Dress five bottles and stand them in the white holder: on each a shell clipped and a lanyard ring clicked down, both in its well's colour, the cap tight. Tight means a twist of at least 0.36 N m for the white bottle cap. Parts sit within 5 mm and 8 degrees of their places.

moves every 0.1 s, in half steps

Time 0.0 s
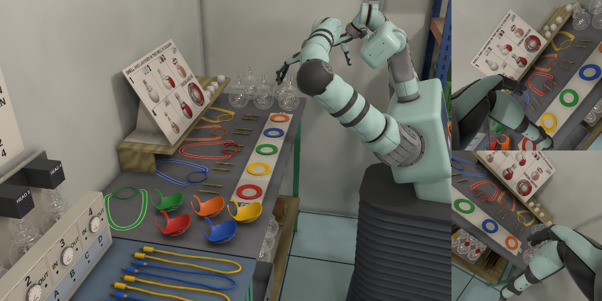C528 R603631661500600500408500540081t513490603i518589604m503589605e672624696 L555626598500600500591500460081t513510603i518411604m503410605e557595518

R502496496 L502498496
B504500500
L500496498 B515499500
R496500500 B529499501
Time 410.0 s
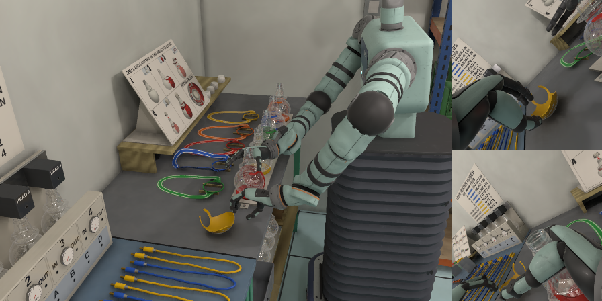C528 R510669537469513406405501532081t513489603i520584606m505586605e583659633 L507684501452587515583550475028t512481604i520441605m506440605e575596461

Ri500503499
R504496506
R505494510
R507490514t500501500e493498516
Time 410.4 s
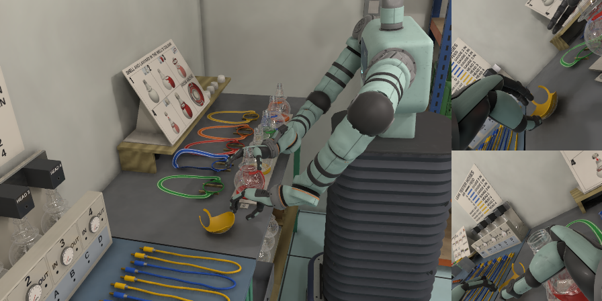C528 R510668538469514406405501532081t513489603i520585606m505587605e583660634 L507684501453587515583550475028t512481604i520441605m506440605e575596461

R507482516t500502501e489494521
R507472516e485492523
R507464516e485492523
R509454515e495498518
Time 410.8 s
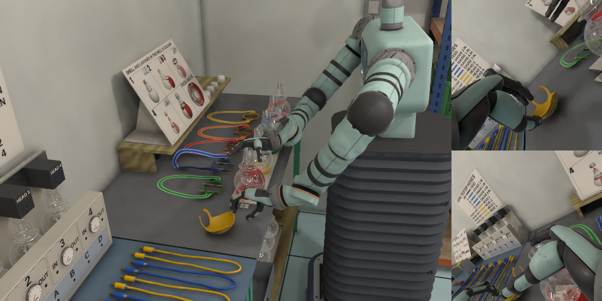C528 R511662542469514406405501532081t513491604i520586605m505587605e581658640 L507684501453587515583550475028t512481604i520441605m506440605e575596461

R509444515e505504508
R507434514e508506501
R509428517500504500500e502502502
R521444545502508500500
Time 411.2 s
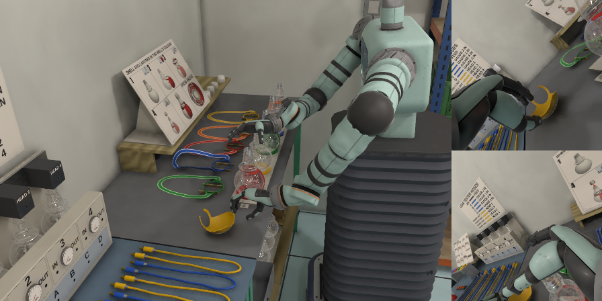C528 R513648546467514407406501534081t513491604i520586605m505587605e582659642 L507684501453587515583550475028t512481604i520441605m506440605e575596461

R533466576502512500500
R540486591502516504500e545532557
R542500597504516506500e554530560
R538508597502518504500e560528558
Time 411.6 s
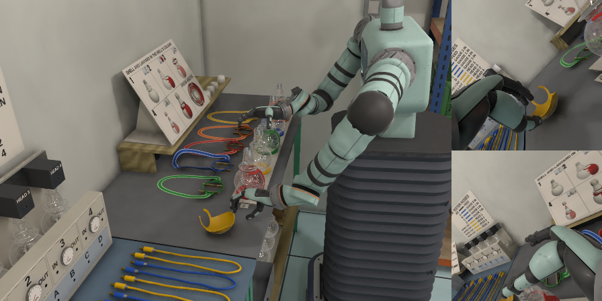C528 R521647566456516412410498544081t513491604i520586605m505587605e591665654 L507684501452587515583550475028t512481604i520441605m506440605e575596461

R534512594500520504500e573530545
R525520586498520502500e584534527
R517530573496518500500e588530509
R511544555494518500500e581526491
